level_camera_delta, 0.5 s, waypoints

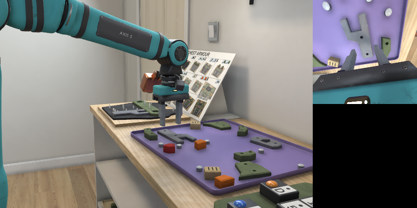R 46 276 1031, -1 100 0, -88 -1 -48, 50. Base. Camera 333, 0 21 98, 100 0 0

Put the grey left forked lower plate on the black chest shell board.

R501540501500500499500 B500500500
